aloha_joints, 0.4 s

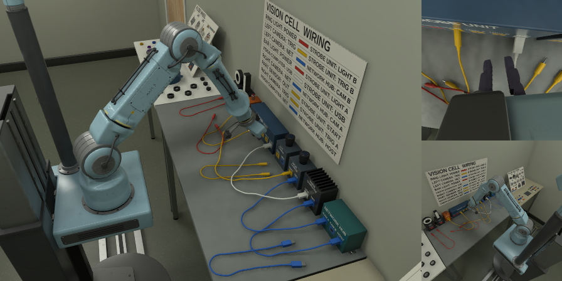R joints -16 42 -2 107 24 4 -29, 631 145 68, 45 12 -89, 30 -95 3, 21. Torso joints 512. Base. Camera 164 -847 863, 22 76 -61, 96 -29 -1
[-0.276, 0.739, -0.040, 1.865, 0.419, 0.074, -0.504, 0.29, 0.512, 0.000, 0.000, 0.000]

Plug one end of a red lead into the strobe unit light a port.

[-0.234, 0.734, 0.056, 1.868, 0.307, 0.118, -0.626, 0.29, 0.512, 0.000, 0.000, 0.000]
